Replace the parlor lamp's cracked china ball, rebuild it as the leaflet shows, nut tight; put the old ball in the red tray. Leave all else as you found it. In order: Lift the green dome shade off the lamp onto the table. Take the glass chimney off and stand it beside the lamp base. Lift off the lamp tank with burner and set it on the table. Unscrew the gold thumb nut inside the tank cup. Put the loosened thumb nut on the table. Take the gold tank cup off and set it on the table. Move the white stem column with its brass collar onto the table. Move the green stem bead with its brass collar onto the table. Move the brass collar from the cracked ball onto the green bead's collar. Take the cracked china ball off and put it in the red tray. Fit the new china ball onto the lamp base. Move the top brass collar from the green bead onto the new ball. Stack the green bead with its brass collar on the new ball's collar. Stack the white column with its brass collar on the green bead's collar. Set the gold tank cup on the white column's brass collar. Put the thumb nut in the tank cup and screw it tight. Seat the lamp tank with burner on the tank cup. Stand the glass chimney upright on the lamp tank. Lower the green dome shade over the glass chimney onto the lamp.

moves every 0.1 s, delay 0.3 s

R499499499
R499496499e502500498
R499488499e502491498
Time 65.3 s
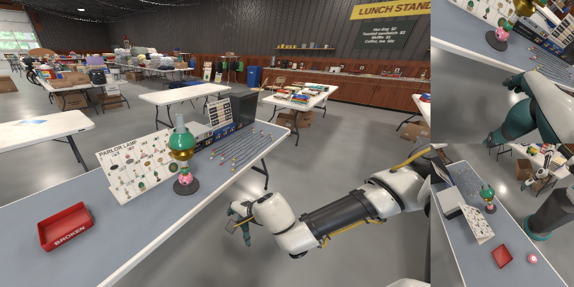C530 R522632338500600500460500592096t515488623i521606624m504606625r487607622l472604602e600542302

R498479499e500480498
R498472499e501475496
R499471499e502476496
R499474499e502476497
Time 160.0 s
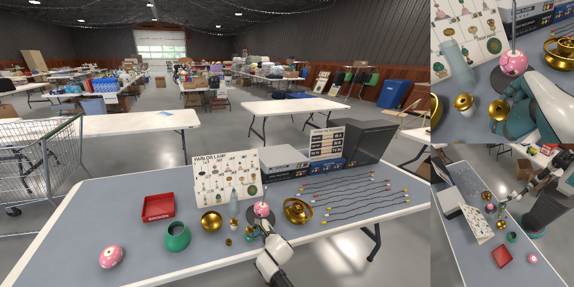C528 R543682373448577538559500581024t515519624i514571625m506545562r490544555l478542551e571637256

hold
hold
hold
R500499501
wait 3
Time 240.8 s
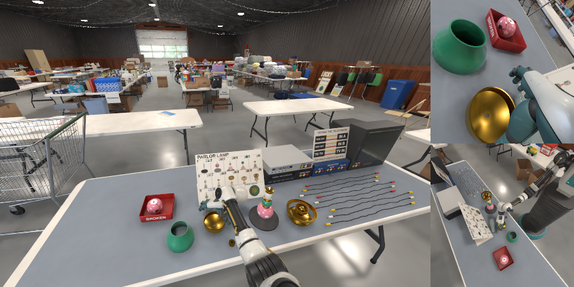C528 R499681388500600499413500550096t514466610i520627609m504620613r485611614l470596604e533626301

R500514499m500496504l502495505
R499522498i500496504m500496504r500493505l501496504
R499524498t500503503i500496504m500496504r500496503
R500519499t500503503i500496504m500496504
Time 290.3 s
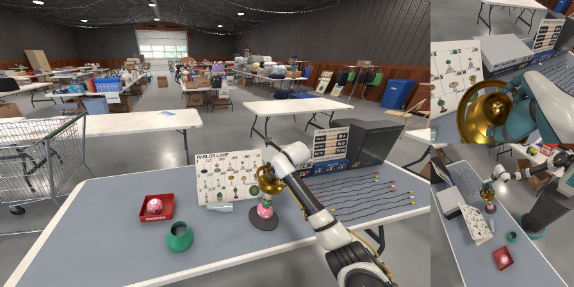C528 R567618400473594521560500580048t515504625i515590626m506544564r490541557l478541551e582610300

R459488517499493491500m500500503r500500502l500500503
R448493520499491489500r500500502l501500503
R445498520500490487500r500500502l500500502
R447509515500489485500r500500502
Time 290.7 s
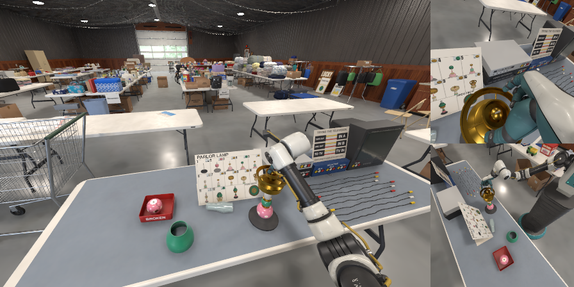C528 R564609402477595520557497582055t515499625i515594626m506543573r490540562l478539556e575610306

R453521510500489485500r500500502l500500501
R461534503500490486500
R468544498501490486500
R473550494501490487500
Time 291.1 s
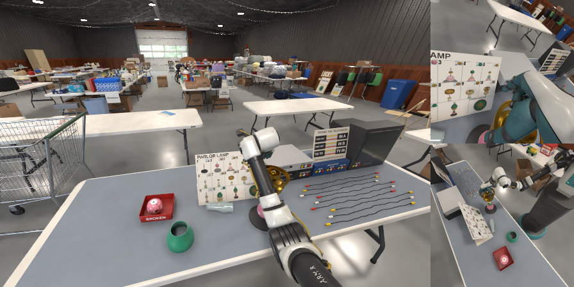C528 R545609409490598517545489589054t515499625i515593626m506543574r490540565l478539559e547612314

R475550492501490488500
R476550492500491488500
R476551492500491488500
R476551492500491488500
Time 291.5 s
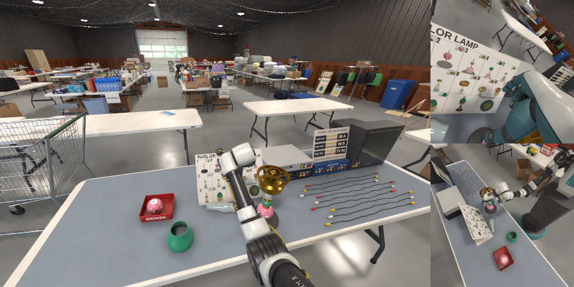C528 R533623410505599516531483593054t515499625i515593626m506543574r490540566l478539560e534619308

R477551492500491488500
R477549492500491489500
R479545493500492490500
R483536494501493492500
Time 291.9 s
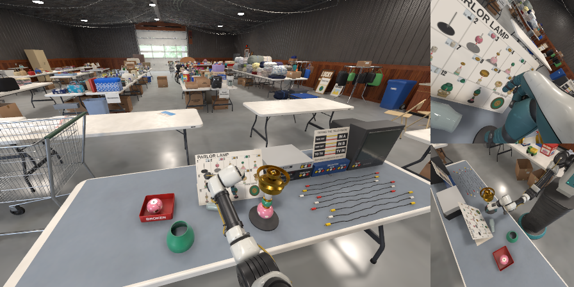C528 R523646407521596518514479597054t515499625i515593626m506543574r490540566l478539560e527626300

R488523496501495494500
R494511497
hold
hold
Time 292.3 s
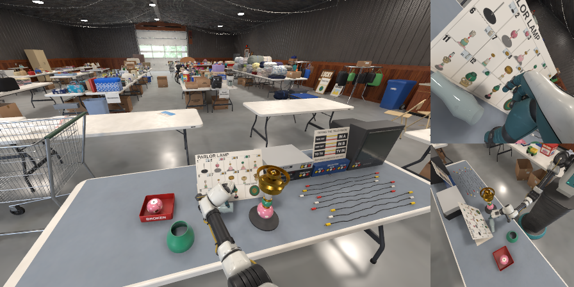C528 R516664405532593520500478598054t515499625i515593626m506543574r490540566l478539560e522628295

R500498499
hold
B503503498
B510512491
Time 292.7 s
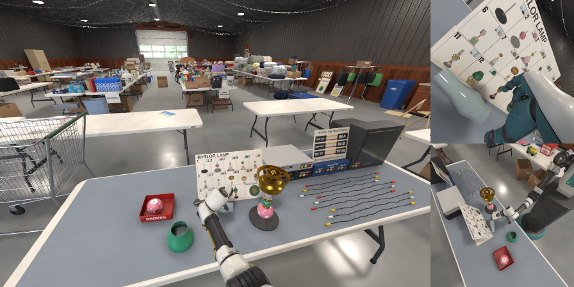C528 R515667405534592522498478597054t515499625i515593626m506543574r490540566l478539560e521628294

B518524483
B526534476
B533541471
B537545468
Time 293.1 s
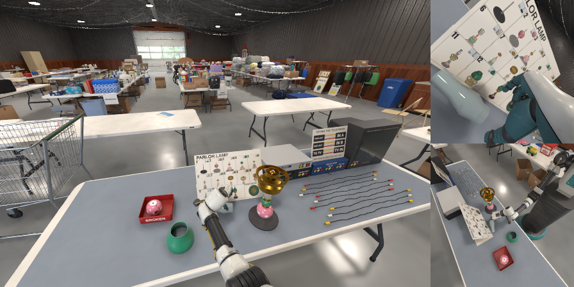C528 R513667405533592522498478597054t515499625i515593626m506543574r490540566l478539560e519628294

B536545469
B534541471
B529535474
B521525481
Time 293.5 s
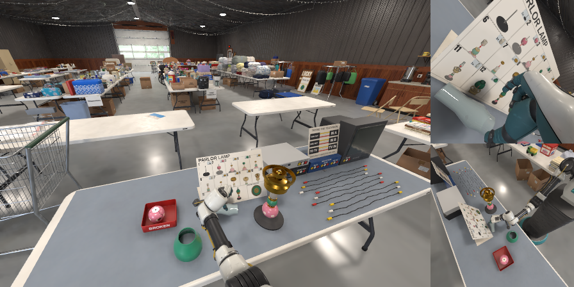C528 R514667405534592522498478597054t515499625i515593626m506543574r490540566l478539560e521628294

B511514490
hold
hold
hold
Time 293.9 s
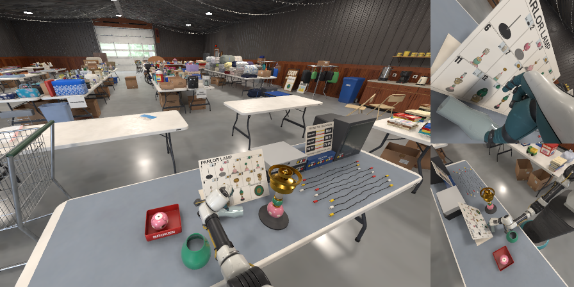C529 R516667404534591522498478597054t515499625i515593626m506543574r490540566l478539560e525628293

hold
hold
hold
hold
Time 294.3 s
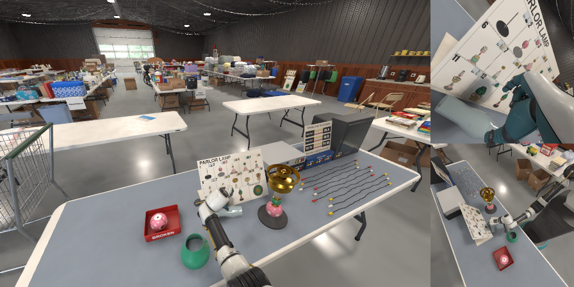C528 R515667405534592522498478597054t515499625i515593626m506543574r490540566l478539560e521629294

hold
hold
hold
hold
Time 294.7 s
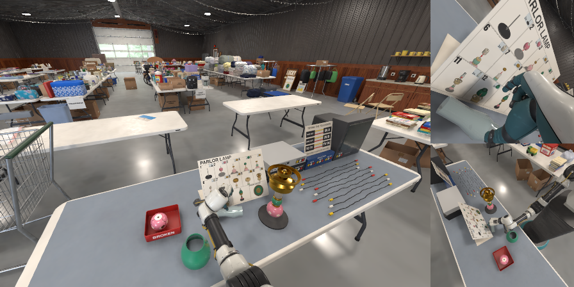C528 R515667405534592522498478597054t515499625i515593626m506543574r490540566l478539560e521628294

R499507499t500511500i500490500
R498516499t500504500i500496500
R499529499
R499536500t500502500i500497500
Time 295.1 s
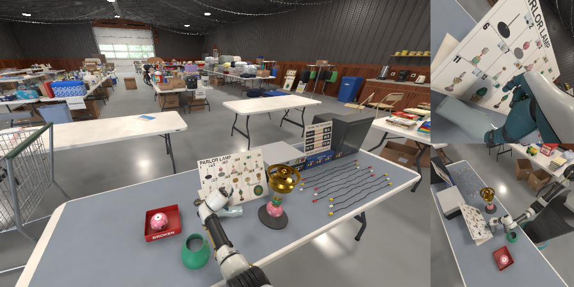C528 R515667405534592522498478597054t515500625i515593626m506543574r490540566l478539560e521628294

R499537500i500497500
R499533499i500497500
R499527498t500503500i500498500
R499521498
